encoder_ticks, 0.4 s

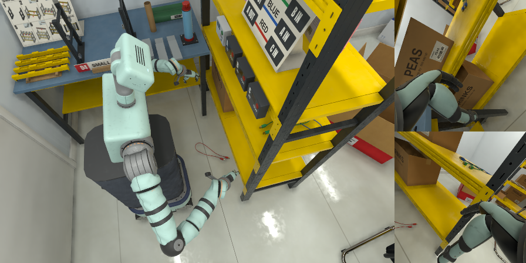R joints 15 61 -32 115 56 -42 45, 431 -231 689, -5 30 -95, 96 28 4, 81, tips 13 -11 103, 18 89 104, 4 90 105. L joints -5 54 3 139 53 -97 60, 380 373 792, 0 26 -97, -100 0 0, 55, tips 13 -5 104, 18 -73 105, 4 -73 105. Torso joints 176. Base. Camera 241 -586 1829, 8 50 -86, 97 -23 -5
2216,2744,1682,3352,2684,1570,2563,81,13,-11,103,18,89,104,4,90,105,1988,2666,2087,3631,2651,940,2725,55,13,-5,104,18,-73,105,4,-73,105,176,0,0,2048

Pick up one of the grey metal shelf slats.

2138,2700,1683,3269,2522,2047,2266,81,13,-11,102,18,89,104,4,90,105,1988,2666,2087,3631,2651,940,2725,55,13,-5,104,18,-73,105,4,-73,105,176,0,0,2048
